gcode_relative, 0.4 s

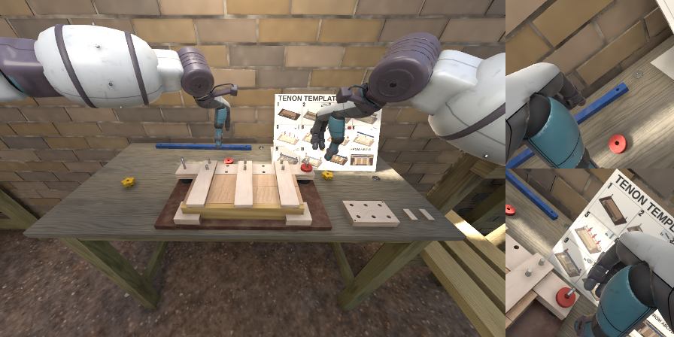R 734 -130 170, 0 0 -100, 94 34 0, 40, tips 21 28 153, 30 88 154, 6 88 155. L 829 215 147, 0 0 -100, -100 -4 0, 83, tips 22 13 152, 22 -127 154, 8 -53 97. Camera 262 13 429, 79 12 -60, 15 -99 0

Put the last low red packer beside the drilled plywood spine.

T1 G91 G1 X0.0 Y-0.2 Z0.0 A0.0 B0.0 C0.0 S39.8
T2 G91 G1 X0.1 Y-0.2 Z0.0 A0.0 B0.0 C0.0 S81.9
T2 M100 (thumb) 0.0 -3.3 1.4
T2 M100 (index) -0.1 3.9 1.7
T2 M100 (middle) 0.0 -0.8 -1.3
